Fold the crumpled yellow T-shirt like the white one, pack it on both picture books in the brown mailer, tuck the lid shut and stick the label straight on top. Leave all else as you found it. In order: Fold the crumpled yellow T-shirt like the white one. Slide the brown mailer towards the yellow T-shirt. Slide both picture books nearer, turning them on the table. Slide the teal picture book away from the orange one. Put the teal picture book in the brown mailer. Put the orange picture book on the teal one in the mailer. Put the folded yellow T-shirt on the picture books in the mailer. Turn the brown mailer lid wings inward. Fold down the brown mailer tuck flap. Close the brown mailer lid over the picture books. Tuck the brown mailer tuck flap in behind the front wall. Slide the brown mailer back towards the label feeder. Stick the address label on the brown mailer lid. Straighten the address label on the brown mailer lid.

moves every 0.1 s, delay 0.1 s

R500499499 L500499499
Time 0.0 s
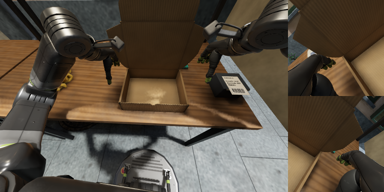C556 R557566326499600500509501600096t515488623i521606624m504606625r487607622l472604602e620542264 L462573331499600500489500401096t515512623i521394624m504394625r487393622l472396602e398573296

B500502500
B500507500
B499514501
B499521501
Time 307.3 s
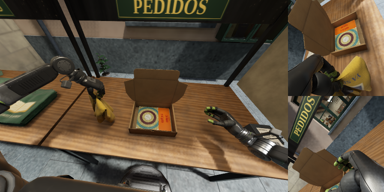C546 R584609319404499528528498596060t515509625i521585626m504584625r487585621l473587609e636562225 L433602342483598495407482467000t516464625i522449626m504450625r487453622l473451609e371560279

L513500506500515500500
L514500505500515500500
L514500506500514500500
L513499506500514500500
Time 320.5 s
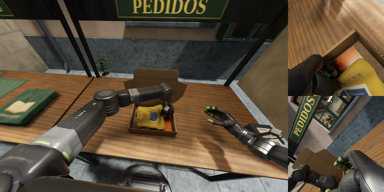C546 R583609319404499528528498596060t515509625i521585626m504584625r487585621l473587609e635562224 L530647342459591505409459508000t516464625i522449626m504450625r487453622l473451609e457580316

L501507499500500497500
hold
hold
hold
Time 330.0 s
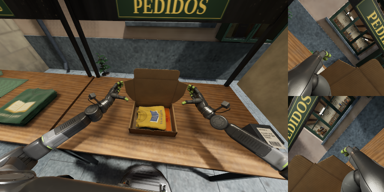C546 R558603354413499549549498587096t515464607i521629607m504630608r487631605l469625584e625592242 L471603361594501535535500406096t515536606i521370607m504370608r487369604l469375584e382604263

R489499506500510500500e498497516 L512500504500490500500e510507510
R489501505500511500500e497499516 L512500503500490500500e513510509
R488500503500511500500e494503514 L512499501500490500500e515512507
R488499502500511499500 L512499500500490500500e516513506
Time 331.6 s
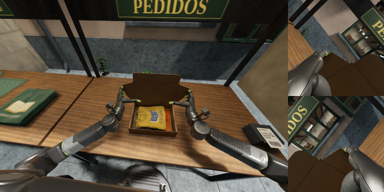C546 R547603350432499573573499568096t515464606i520632605m504630608r487633604l469625584e620598250 L482603355580501561561500420096t515536606i521368605m504370608r487368604l469375584e395615265

R494498493i501495504 L505498491r501502501
R494498495r501497502 L505498493i501506505
R494499497i501494505 Li501507505r501503502
Ri501493506 Li501508506
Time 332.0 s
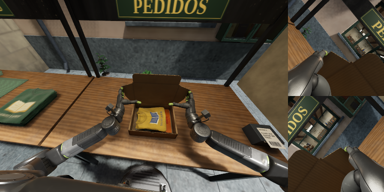C546 R546603348432499573573499568096t515464606i521633605m504630608r487632603l469625584e620598249 L482603353579501561561500421096t515536606i521366604m504370608r488367603l469375584e395616264

Ri501492506 Li501509506r500504503
R495498499r501496503 Li501509507
Ri500491507 L505498498i501509507
Ri500490507 Lt490493507
Lt491485511
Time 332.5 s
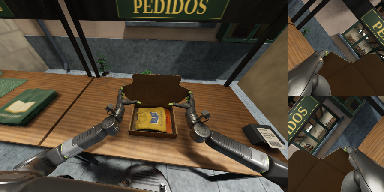C546 R546603348432499574574499568096t515464606i521632605m504630608r488632604l469625584e620598248 L482603353579501561561500421096t515536606i521368605m504370608r487368604l469375584e395616264

Ri501490507r500496503 Lt492479513
Ri501490507 Lt491482508
Ri501490507 Lt494474508
Ri501490507 Lt498465507
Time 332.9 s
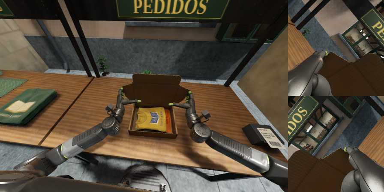C546 R546603348433499574574499567096t515464606i521631606m504630608r487631604l469625584e620598248 L482603353579501562562500421096t504517619i521368605m504370608r487368604l469375584e395616264

Ri501489507 Lt502466505r501503502
Lt505468502
Lt504480500
Lt503489500
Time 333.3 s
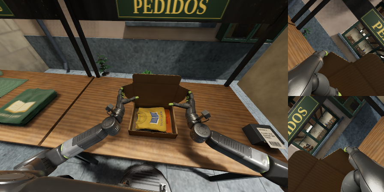C546 R547603348433499574574499567096t515464606i521630607m504630608r487630605l470625584e620598248 L482603353579501562562500421096t502480626i521368605m504370608r488368604l469375584e395616264

Rr501498502 Lt502499501
Lt501504501
Rr500498501 Lt499505500
Rt495502503r500498501 Lt498502500
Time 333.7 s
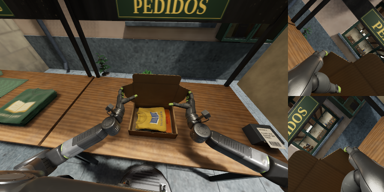C546 R547603348433499574574499567096t515464606i521630607m504630608r488630605l470625584e620598248 L482603353579501562562500421087t506471627i521368605m504370608r488368604l469375584e395616264

Rt490511509 Lt498501500
Rt491521513 Lt499501500
Rt490517509 Lt500498500
Rt493522508
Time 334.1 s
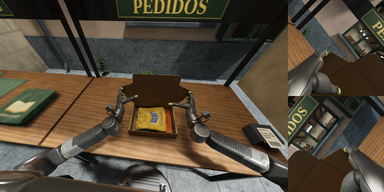C546 R547603348433499574574499567096t507473614i521630607m504630608r488630605l470625584e620598248 L482603353579501562562500421089t504473627i521368605m504370608r488368604l469375584e395616264

Rt497534508
Rt501535507 Lt501498499
Rt504535504
Rt504524500 Lt500500499
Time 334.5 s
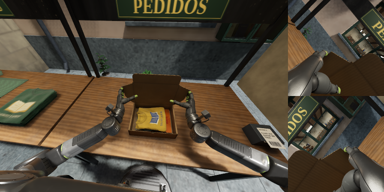C546 R547603348433499574574499567096t501507625i521630607m504630608r488630605l470625584e620598248 L482603353579501562562500421087t504471626i521368605m504370608r488368604l469375584e395616264

Lt499503500
Rt501505499 Lt499504501
Rt501499501 Lt500504501
Rt501496501 Lt500502500
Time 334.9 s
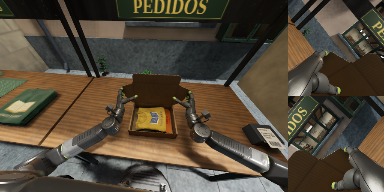C546 R547603348433499574574499567084t505531625i521630607m504630608r488630605l470625584e620598248 L482603353579501562562500421088t504472626i521368605m504370608r488368604l469375584e395616264

Rt499495501 Lt500499500
R494498499t498497500 L504499499501502500500t500499500
R496498500500498500500t498498500i500490506 L502499500501501500500t499500500
R499498500500500500500t499500500 L499499501500500500500t500499500r500503502
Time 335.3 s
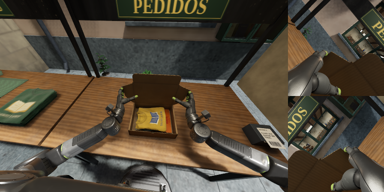C546 R547603348433499574574499567089t504526627i521630607m504630608r488630605l470625584e620598248 L482603353579501562562500421090t504474626i521368605m504370608r488368604l469375584e395616263

R503498502500501500500 L497499503500499500500
R505498504500502500500t501501500 L495499505500498500500
R505499506500503499500t501502500i501494504 L496499507500496500500
R504499507500505499500 L497499508500495500500i500504502
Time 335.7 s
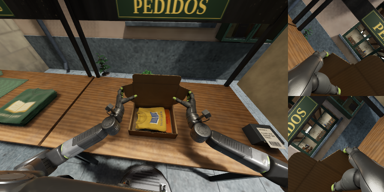C546 R548603348434499575575499566086t503526627i521624610m504630608r488629606l470625584e620598248 L481604354577501563563500423086t504473626i522373609m504370608r488371606l469375584e395616263

R502499508500506500500t499500500 L498499509500494500500
R501498509500507500500t500499500 L498499509500493500500
R500499509500506500500t500499500 L499499509500493500500
R501499508500505500500t501501500 L500499508500495500500
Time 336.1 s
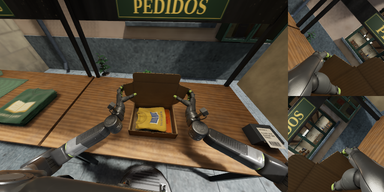C546 R549603352440499580580499560083t503527627i522620613m504630608r488629606l470625584e618600251 L479603357572501569569500428084t504473626i522377611m504370608r488371606l469375584e398618265

R501500506500504500500t500501500 L500499506500496500500
R500499504500503500500t500500499 L500499504
R499499502t500499500
hold
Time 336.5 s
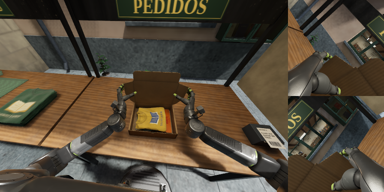C546 R550603354444500583583499556082t504528626i522620613m504630608r488629606l470625584e615602253 L479603360568501573573500432084t504473626i522377611m504370608r488371606l469375584e402620266

hold
Rt500499500
hold
hold
hold
R500500499
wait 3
R500499503500501500500 L500500503500499500500
R500499506500502500500 L501499506500498500500
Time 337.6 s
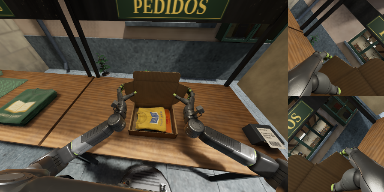C546 R550603354444499583583499556084t504526626i522620613m504630608r488629606l470625584e615602253 L479603360568501573573500432084t504473626i522377611m504370608r488371606l469375584e402620267

R500499510501503500500 L502499510501497500500
R500500512500503500500 L503499511500497500500
R498499512500504500500 L503500511500496500500
R498499510500504500500 L504499509500496500500
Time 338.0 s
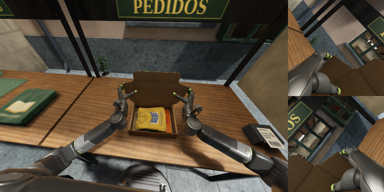C546 R550603358447499585585499553084t504526626i522620613m504630608r488629606l470625584e613604255 L480603363566501575575501434084t504473626i522377611m504370608r488371606l469375584e405621268

R496499507500504500500 L504500507500496500500
R496499505500504500500 L504499505500496500500
R493499504500504500500 L506499503500496500500
R491499503500504500500 L509499501500497500500
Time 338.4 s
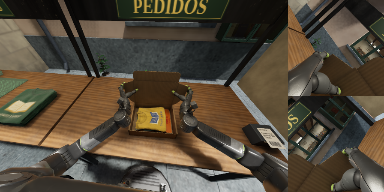C546 R549603361451499587587499549084t504526626i522620613m504630608r488629606l470625584e609606259 L481603367562501578578500438084t504473626i522377611m504370608r488371606l469375584e410623270

R490499501500504500500e489505510 L510499499500496500500
R491499500500504500500 L509499498500495500500t497507500
R491499499500505500500t495494499 L508500498500494500500t496511499
R492499498500507500500t491489498 L507500497500493500500
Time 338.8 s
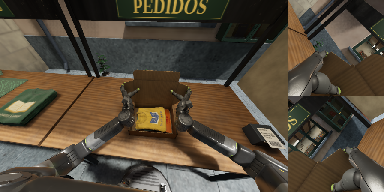C546 R547603362457499590590499543086t504526626i522624610m504630608r488629606l470625584e605608262 L484603367557501582582500443087t503474626i522373609m504370608r488371606l469375584e415625271

R492499497500508500500t491489498 L506499496500493500500
R492499497500508500500t493489498 L506499495500492500500
R492499497500507500500t502502501 L506499496500492500500t500503500
R492499497500507500500t507508502 L507499496500492500500t501505500
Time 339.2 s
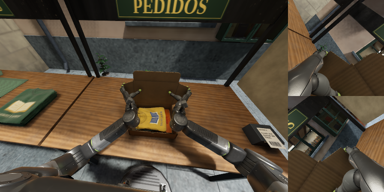C546 R547603361466499594594499534096t495515624i522626609m504630608r488629606l470625584e600611264 L484603366549501587587500451096t500483625i522371607m504370608r488371606l469375583e422627271

R492499497500508499500t509512502 L507499496500492500500t501506500
R491499498500508499500t506513501 L507499496501493500500t501506500
R491499498500507500500t502509500 L506499496501493500500
R492499497500506500500 L506499497500494500500
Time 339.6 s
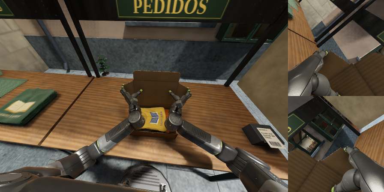C546 R546603361476499597597499524090t502523626i522627608m504630608r488629606l470625584e595614266 L485603366539501592592500461096t501489626i522370606m504370608r488371606l469375583e428629271

R493499497500505500500 L505498497500495500500
L505499498500497500500
R495499499500502500500 L504499498
hold
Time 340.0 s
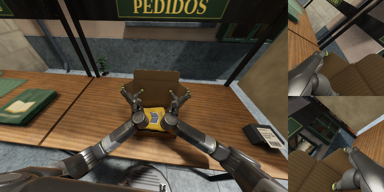C546 R545603360483499599599499517085t502529626i522626609m504630608r488629606l470625584e591616267 L485603365533500594594500467096t501491626i522370606m504370608r488371606l469375583e433629271

hold
hold
R495500498500498499500t509473498i499461517m500470515r500466516l502478519 L504499497500501500500i500503503
R494500496500496499500t512473500i499463519m500469517r500471516l502479519 L505499495500503500500i500500501
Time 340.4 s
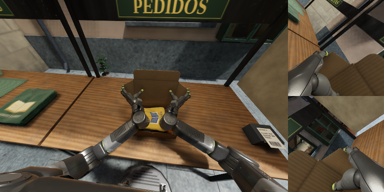C546 R545603360484499599599499516084t502529626i522626609m504630608r488629606l470625584e590616267 L485603365532501595595500468096t501491626i522370607m504370608r488371606l469375583e433629271

R492500493500494500500t508467498i499468516m500479514r500482512l502482515 L506500492500505500500t500501500i500501500r500499499l500499499
R492500492500494500500t502475495i498491505m500502503r500505500l501496502 L505500490500506500500t500502500i500502501e489499497
R492500491500493500500t503475492i499505499m500513496r500513495l500509493 L505500489500507500500t500503500
R492500491500492500500t503479490i499520492m500517491r500517490l499515488 L505500488500507500500t500504500
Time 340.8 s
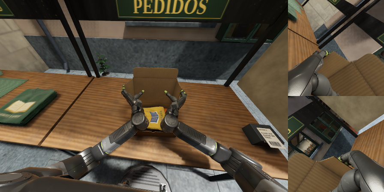C546 R543603358479500598598499521090t512494625i521595627m504605625r488605621l472603603e592616266 L487603363537501593593500463096t501492626i523368605m504370608r488370605l469375583e431629270

R493500491500492500500t502481489i499524488m500514490r500517489l497519484 L506501488500508500500t504519495i499503502
R494500491500492500500t503483488i499527482m500512490l497514487 L507501488500509500500t507528491i498504503
R494500491500491500500t503489491i499520482m500509492r500508494e513494495 L507500489500509500500t509536484i498505504r500500501l500500501
R494500490501491500500i500512486m500507494r500506495l499504495e515493494 L506499489500510500500t507527486i498505504
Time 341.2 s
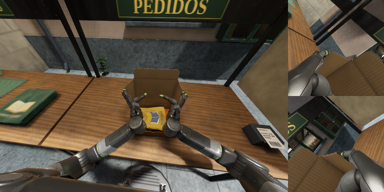C546 R540603354469500595595498531096t514470612i520620616m504623614r488625610l471620589e596615263 L489603359545501589589500455096t504508622i522368605m504370608r488370604l469374582e427629268

R493499490501490500500t500498497i501508489l500502497 L505499489500510500500t507515490i498505504
R493498490500491500500t498499498i501501499l500502498 L505499489500510500500t505507494
R494499491500490500500t498500499i501499503r500501499 L505500489500510500500i499506504
R495499491500490501500i501497506l499502498 L506500490500511500500i499506504
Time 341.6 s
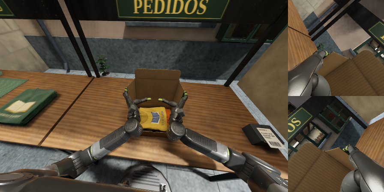C546 R537603351458499591591498542096t516464606i520633601m504630608r488631605l470623586e601613261 L491603355555501583583501445096t513535608i521368606m504370608r488369605l469375583e421628266

R497500491500490501500l499503497 L504500490500511500500i499506504r500500499
R497499490500490500500i500497503l499503496 L503500490500511500500
R498499490500490500500i500497503l500501499 L502500490500511500500i499505504
R499499490500490500500i500497503 L501500490499512500500
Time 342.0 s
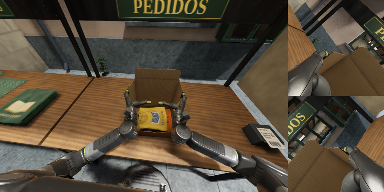C546 R536603347447499585585498553096t515464606i521632606m504632607r488631604l469625583e606610257 L492603351565500576576501435096t515536606i521370607m504370608r488370604l469375583e414627265

R499499490500489500500i500496502m500498501 L500500490499512500500
R498499490500489500500i500496502m501497501 L500500490500512500500
R498499490500489500500i500496502 L501500491500512500500i500504503
R497500491500489500500m501497501 L502500491500512500500
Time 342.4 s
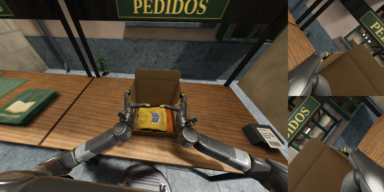C546 R535603343436499577577499564096t515464606i521631606m504632607r488631604l469625583e613605253 L492603347575501566566501425096t515536606i520371607m504369608r488369604l469375583e406623264

R497499492500489500500m501497502 L502499492500512500500i501504503
R497499493500489500500m500496502 L502499492500512500500
R497499495500489500500 L503499494500512500500
R496499497501489500500m500496502 L503499496500512500500i501504502
